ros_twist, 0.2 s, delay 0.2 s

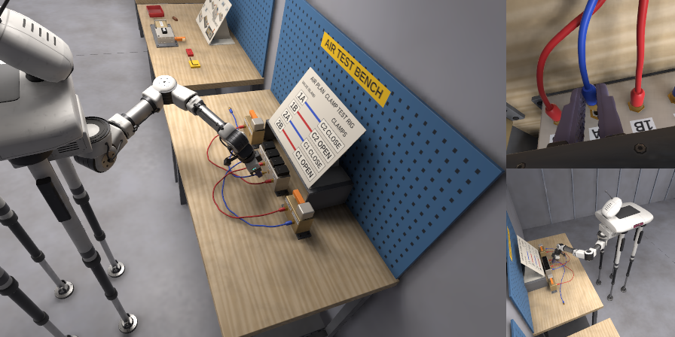R 813 -138 917, 48 -6 -88, 12 99 -1, 14. Base. Camera 298 -894 1880, 38 59 -72, 89 -44 11

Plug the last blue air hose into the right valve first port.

twist: {linear: {x: 0.029, y: -0.001, z: 0.002}, angular: {x: 0.00, y: 0.00, z: 0.00}}
gripper: {position: 0.000}
cmd_vel: {linear: {x: 0.000, y: 0.000}, angular: {z: 0.00}}
